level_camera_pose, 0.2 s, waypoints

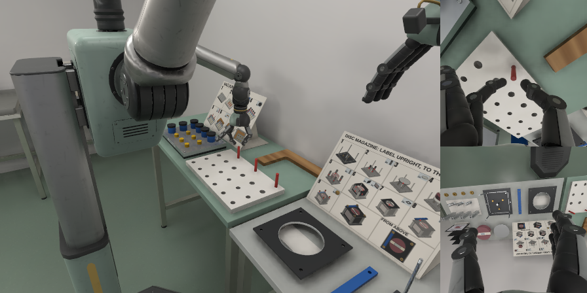R 313 123 399, 0 100 0, -50 0 87, 126, tips 0 -75 145, 23 74 147, 0 74 147, -23 74 147. L 91 536 1124, 0 100 0, 97 0 -26, 24, tips 0 21 145, 23 -99 132, 0 -20 147, -23 -99 132. Base. Camera 622, 0 45 89, 100 -1 0
R578531350500600500450500587126t500500500i500500500m500500500r500500500 L523634531500600500597500474024t500500500i500500500m500500500r500500500 B500500500

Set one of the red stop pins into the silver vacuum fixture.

L523636531500600500597500474024i500495495r500496496
